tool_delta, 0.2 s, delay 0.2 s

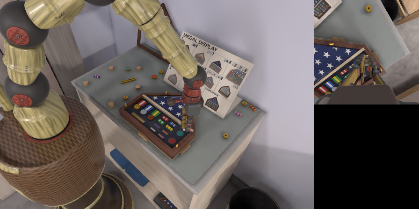R 128 785 584, 0 100 -2, 18 -2 -98, 11. Base. Camera 909, 0 74 67, 100 0 0

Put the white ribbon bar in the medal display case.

R390448519498497578496 B500500500
